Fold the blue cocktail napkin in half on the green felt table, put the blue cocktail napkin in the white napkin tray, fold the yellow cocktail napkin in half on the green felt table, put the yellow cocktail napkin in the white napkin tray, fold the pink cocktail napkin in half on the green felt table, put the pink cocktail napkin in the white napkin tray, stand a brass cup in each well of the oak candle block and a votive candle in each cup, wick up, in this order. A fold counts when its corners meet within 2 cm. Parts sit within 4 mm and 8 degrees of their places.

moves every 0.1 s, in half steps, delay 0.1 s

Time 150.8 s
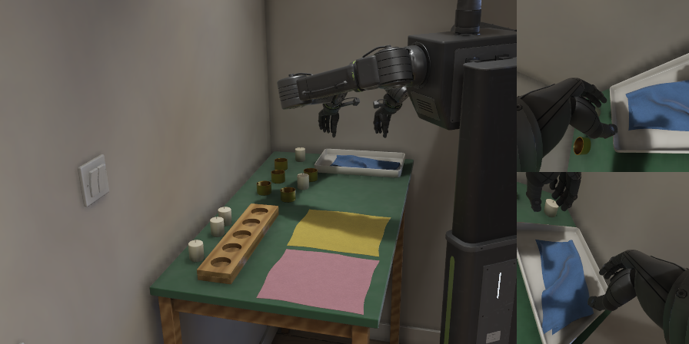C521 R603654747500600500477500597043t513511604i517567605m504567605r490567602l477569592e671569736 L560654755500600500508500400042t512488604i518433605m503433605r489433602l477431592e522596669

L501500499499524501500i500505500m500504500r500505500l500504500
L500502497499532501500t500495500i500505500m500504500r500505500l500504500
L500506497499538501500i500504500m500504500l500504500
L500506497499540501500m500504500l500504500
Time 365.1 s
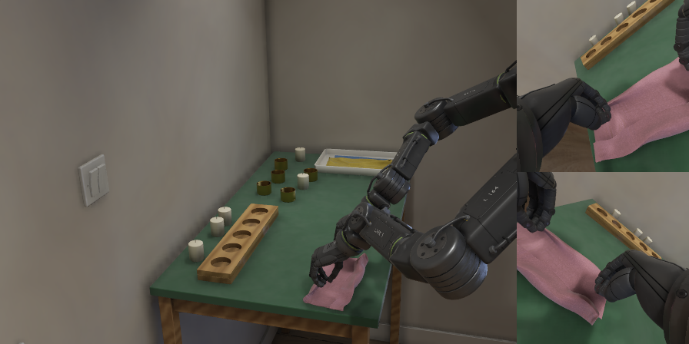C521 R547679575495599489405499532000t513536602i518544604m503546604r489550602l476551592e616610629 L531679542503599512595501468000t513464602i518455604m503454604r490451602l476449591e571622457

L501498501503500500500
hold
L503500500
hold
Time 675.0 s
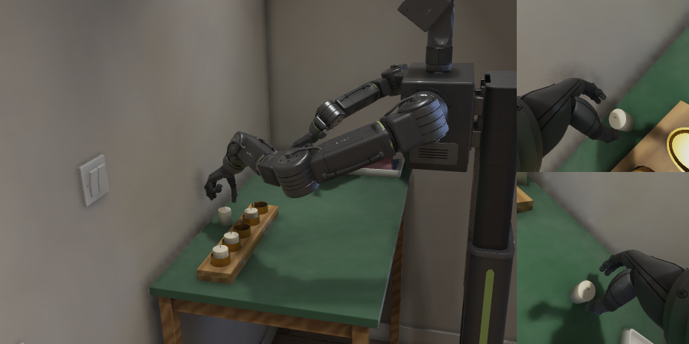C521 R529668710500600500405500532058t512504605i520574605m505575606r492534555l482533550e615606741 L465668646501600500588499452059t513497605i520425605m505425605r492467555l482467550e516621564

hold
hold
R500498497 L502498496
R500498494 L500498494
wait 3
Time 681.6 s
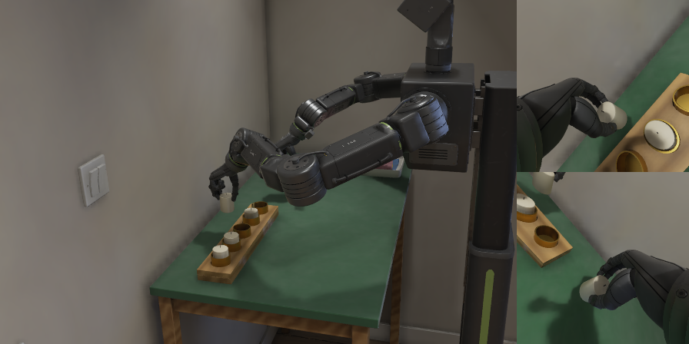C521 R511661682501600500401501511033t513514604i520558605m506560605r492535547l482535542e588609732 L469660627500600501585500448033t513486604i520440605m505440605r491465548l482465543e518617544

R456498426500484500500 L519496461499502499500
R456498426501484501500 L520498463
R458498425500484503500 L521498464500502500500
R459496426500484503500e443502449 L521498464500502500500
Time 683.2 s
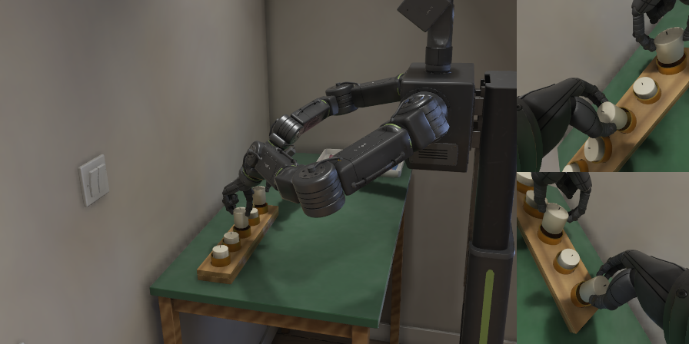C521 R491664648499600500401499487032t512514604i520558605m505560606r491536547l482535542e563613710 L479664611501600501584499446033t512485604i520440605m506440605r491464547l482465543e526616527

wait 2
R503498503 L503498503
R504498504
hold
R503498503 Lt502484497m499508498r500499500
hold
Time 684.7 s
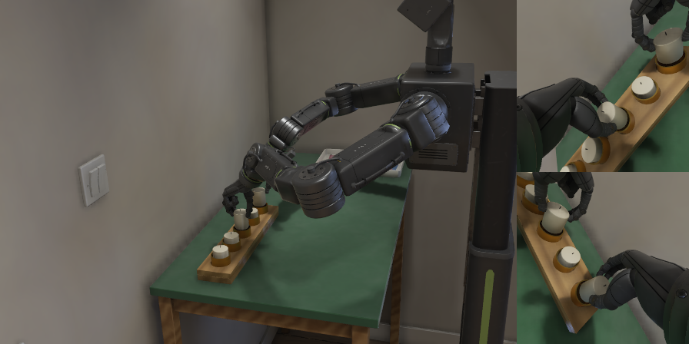C521 R491666648499600503401500488032t512514604i520558605m505560606r491536547l482535542e563613709 L478666611501600500584499446033t512486604i520440605m505440605r491464547l482465543e525617528

R504512499 L504510502
R504512499 L504510502
R503514500 L503512500
R503514500 L503512500
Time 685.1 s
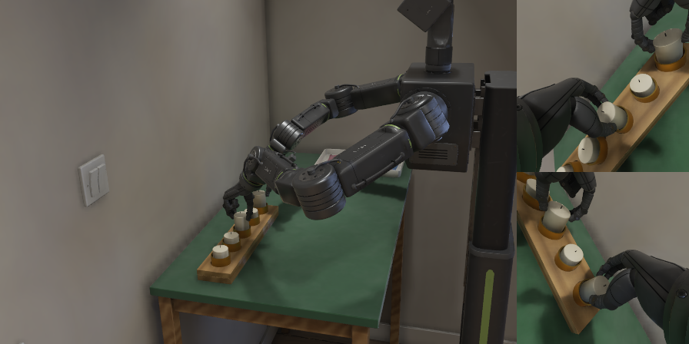C521 R491668648499600505401499488032t512514604i520558605m505560606r491536547l482535542e562614708 L479668611501600501584499446033t512486604i520440605m505440605r491464547l482465543e526618528

R503514500 L503512500
R504512502 L503512500
R504512502 L503512500
R504512502 L501512501
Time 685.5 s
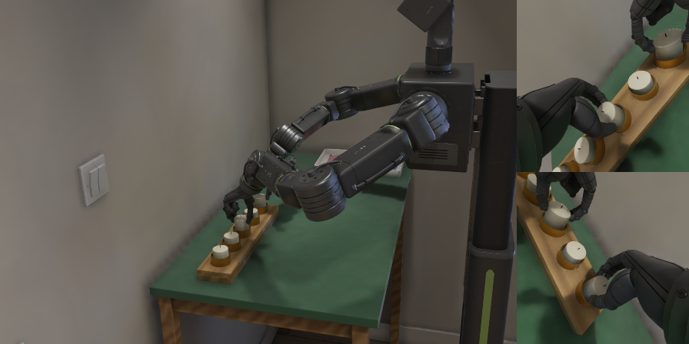C521 R491670648499600505401499488032t512514604i520558605m505560606r491536547l482535542e563616708 L479670611501600500584499446033t512486604i520440605m505440605r491464547l482465543e526619528

R503512500 L501512501
R503512500 L503512500
R503512500 L503512500
R503510500 L503510500
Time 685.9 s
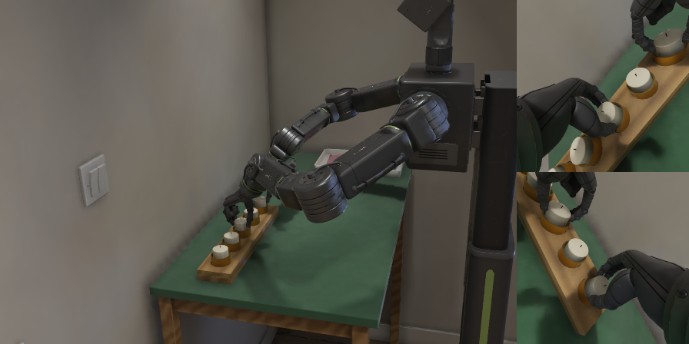C521 R491673648499600505401499488032t512514604i520558605m505560606r491536547l482535542e563617707 L479673611501600500584499446033t512486604i520440605m505440605r491464547l482465543e526620528

R503506500 L504506502
R501504501 L503504500
R501504501
R501500501 L501498501
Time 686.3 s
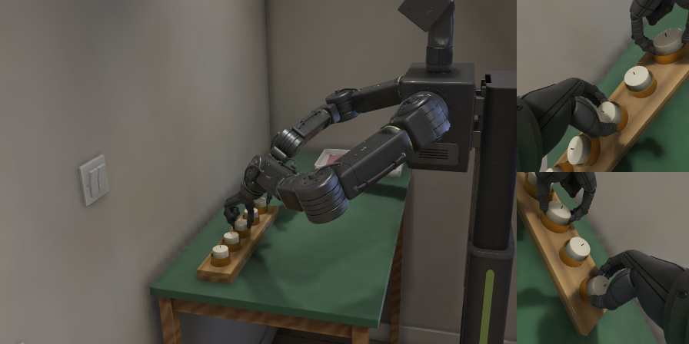C521 R491674648499600505401499488032t512514604i520558605m505560606r491536547l482535542e563618707 L479674611501600501584499446033t512486604i520440605m505440605r491464547l482465543e526620529

hold
hold
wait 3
Ri498494499 Lt502485497
R501498501t500507499i499497499m500495498 Lt501493499i499504499m500504499
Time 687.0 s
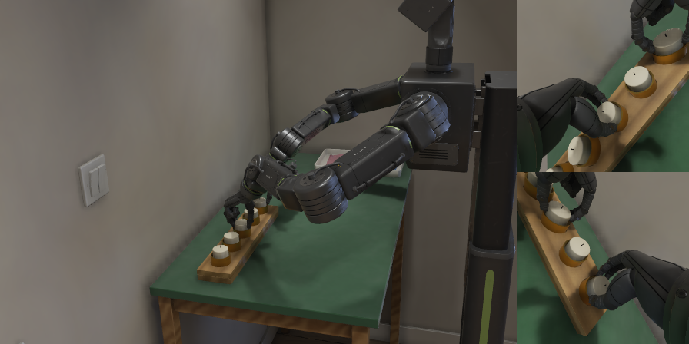C521 R491674648499600505401499488032t512514604i520558605m505560606r491536547l482535542e563618707 L479673611501600501584499446033t512486604i520440605m505440605r491464547l482465543e526620529

Rt500499500i501500500m500500501 Lt499500500i500499500m500499500
Ri501501500m500501500 Lt500501500
Rt500499500i500502500m500502500 Lt500501500i500498500m500498500
Rt500499500i500503500m500503500 Lt500502500i500498500m500498500
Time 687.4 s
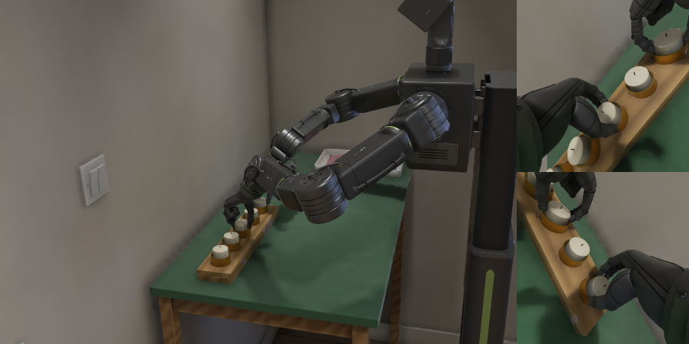C521 R491674648499600505401499488036t512512604i521559605m505561606r491536547l482535542e563618707 L479674611501600501584499446036t512488604i520438605m505439605r491464547l482465543e526620529

Rt500497500i500504500m500504500 Lt500503500i500497500m500497500
Rt500492500i500511500m500510500r500500501l500499501 Lt500508500i500491500m500489500r500500502l500501503
Rt500491500i500513500m500512499r500498505l500498504 Lt500508500i500489500m500488500r500502505
Rt500494500m500509499r500499504l500499503 Li500491500r500501503
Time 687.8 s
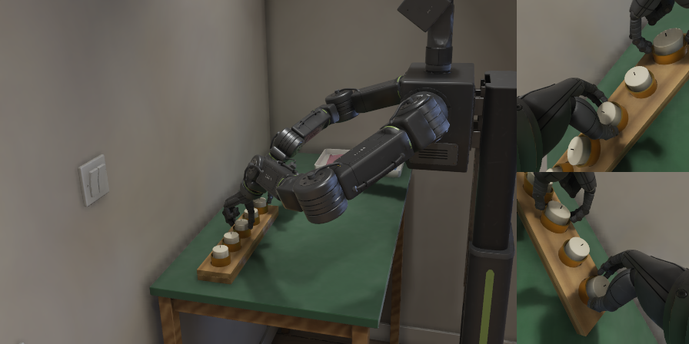C521 R491674648499600505401499488048t512507604i521567605m505569606r491536547l481535543e563618707 L479674611501600501584499446048t512493605i520432605m505432606r492464548l482466545e526620529

Rt500498500i499505500r500498506l501499505 Lt500502500r500502504l501502503
Lr500501504l501501503
Rr500499504l501499503 Ll501501502
R503490500t501495500i500506500m501505500 L503492500t500505500i500494500m500494500l500500501
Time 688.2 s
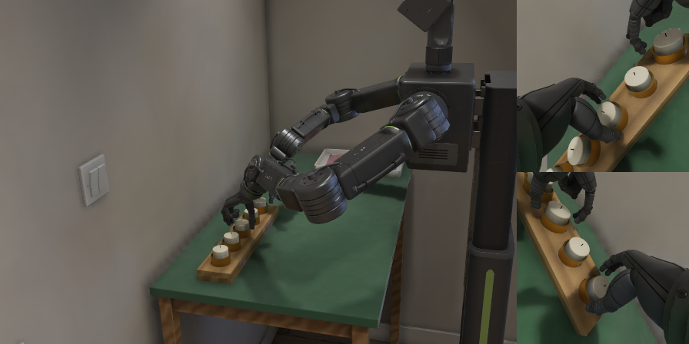C521 R491674648499600505401499488059t512503604i520575605m505575605r491534554l482533548e563618707 L479674611501600501584499446058t512497605i520426605m505425605r492466554l482468548e526620529

R503478500t501490500i500511500m501510500l500500501 L503480500t500511500i500489500m500489500r500500501l500500501
R503460500t500487499i500510500m500513500l500500501 L503460500t500513499i500490500m500486500
R504442502 L503442500
R510432505i500504499 L509430498i500496499
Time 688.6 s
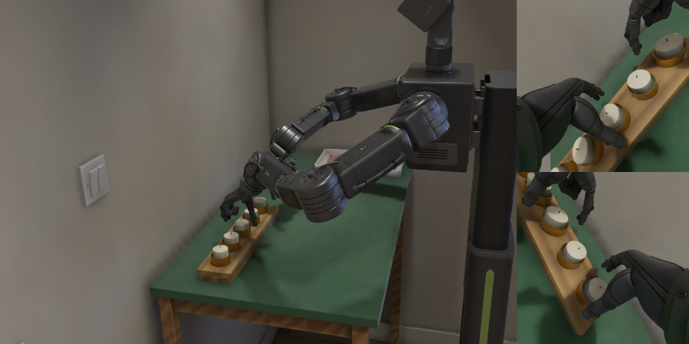C521 R491670648499600505401499488081t512492604i520586605m505587605r491534555l482533550e563616708 L479670611501600501584499446081t512508604i520414605m505413606r492466555l482468550e526619528

R519426509494502500500 L516426494500496503500i500497499
R533432516493506498500 L525430488500492503500
R544436522493508498500e522470539 L532436484500488503500
R551444526494508497500e525472539 L538444482499486501500
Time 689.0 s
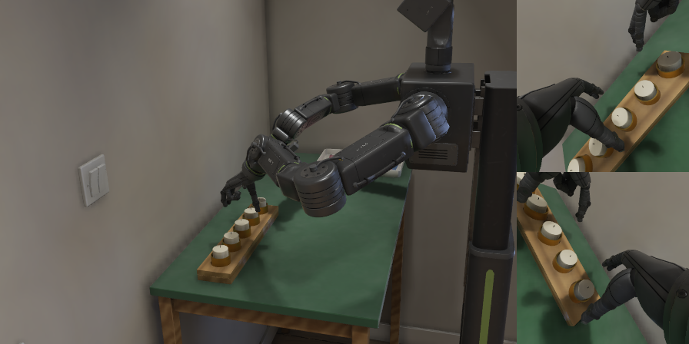C521 R494658649499600502401499489081t512490603i520589604m505589605r491534555l482533550e564612711 L481658610500600501586500448081t512510603i520411604m505410606r492466555l482468550e526615526

R557448529496508498500e529454547 L539448478499484501500
R561454531499508499500e528440545 L543454476499486499500e506474480
R565460532499508499500e531434542 L545460475499486499500e507466478
R568464533499508499500e535436541 L548464475499486499500e505458479
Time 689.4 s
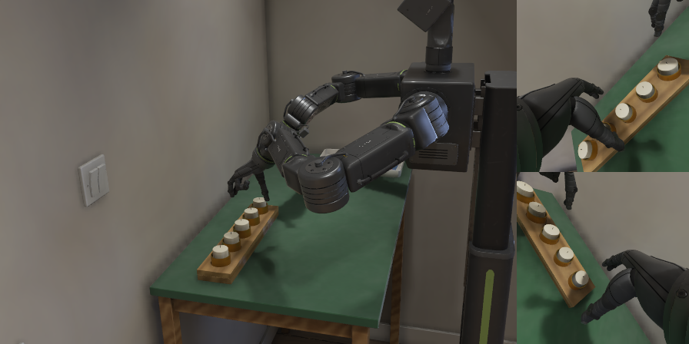C521 R503650654499600500400499494081t512490603i520589604m505589605r491534555l482533550e568605718 L487650606499600500590501456081t512510603i520411604m505410606r492466555l482468550e527612522

R569470534499508499500e538440538 L549470474500486500500e510460475
R568476533500508497500e539448537 L549476474500486500500e511464476
R567482531501508499500e540454531 L545482475500488500500e511466482
R558488528e534464525 L539488478499490499500e509472483
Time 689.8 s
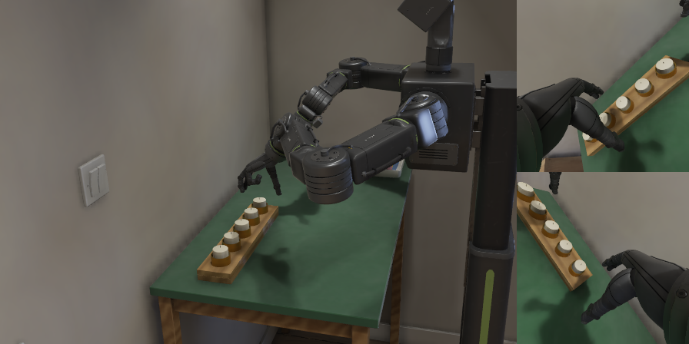C521 R514645659499600500400499498081t512490603i520589604m505589605r491534555l482533550e575595725 L495645602499600501593501463081t512510603i520411604m505410606r492466555l482468550e529605518

R547494522501506499500e530476521 L533492483499492499500e506478492
R533496516 L525496488e505486493
Le502492496
hold
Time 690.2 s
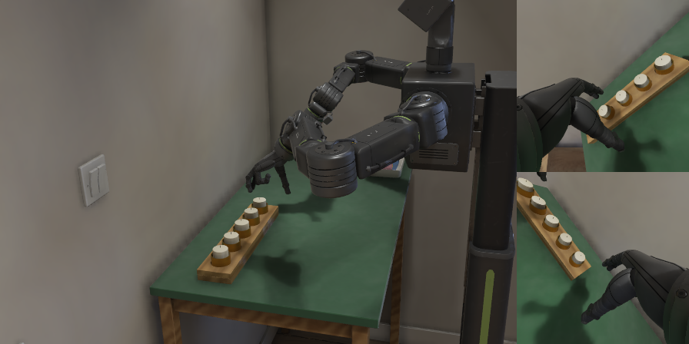C521 R521644663499600500400499501081t512490603i520589604m505589605r491534555l482533550e580590729 L500644599499600500594501467081t512510603i520411604m505410606r492466555l482468550e531601515

hold
hold
hold
hold
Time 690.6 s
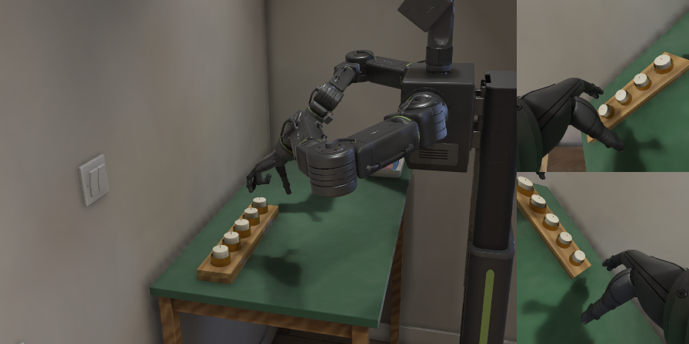C521 R522644663500600501400500502081t512490603i520589604m505589605r491534555l482533550e581590729 L500644599500600500594500467081t512510603i520411604m505410606r492466555l482468550e531601515

R503500500
hold
hold
hold
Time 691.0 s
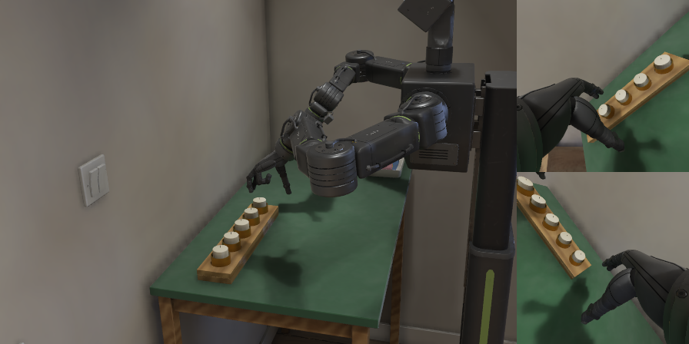C521 R522644663500600501400500502081t512490603i520589604m505589605r491534555l482533550e580590729 L500644599500600500594500467081t512510603i520411604m505410606r492466555l482468550e531601515

hold
